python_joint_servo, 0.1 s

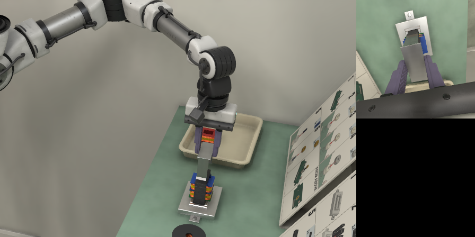R joints -18 109 95 95 -108 -83 -130, 698 -267 157, 0 0 -100, -82 58 0, 31. Torso joints 619. Camera 149 -1298 921, 36 78 -51, 92 -37 7
arm.servo_j([-0.313, 1.899, 1.665, 1.665, -1.893, -1.453, -2.272])
arm.gripper.move(0.031)
torso.move(0.619)

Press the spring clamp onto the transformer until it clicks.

arm.servo_j([-0.311, 1.893, 1.669, 1.668, -1.886, -1.448, -2.276])
arm.gripper.move(0.000)
